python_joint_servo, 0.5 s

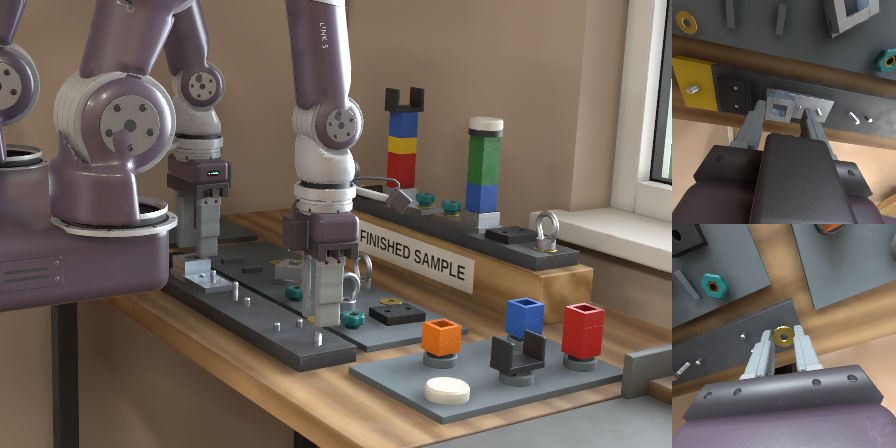R joints 7 14 26 131 1 9 4, 305 -218 61, 0 0 -100, -21 -98 0, 29. L joints -18 7 36 121 0 16 17, 311 108 70, 0 0 -100, -2 -100 0, 52. Torso joints 650. Base. Camera -398 -1258 448, 56 80 -22, 83 -56 4
right.servo_j([0.122, 0.249, 0.455, 2.279, 0.021, 0.156, 0.066])
right.gripper.move(0.029)
left.servo_j([-0.314, 0.125, 0.627, 2.106, 0.000, 0.282, 0.298])
left.gripper.move(0.052)
torso.move(0.650)
base.move(0.000, 0.000, 0.000)

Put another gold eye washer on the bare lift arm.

right.servo_j([0.125, 0.249, 0.464, 2.287, 0.009, 0.143, 0.063])
right.gripper.move(0.021)
left.servo_j([-0.462, 0.342, 0.456, 1.760, -0.008, 0.585, 0.380])
left.gripper.move(0.048)
base.move(0.000, 0.000, 0.001)
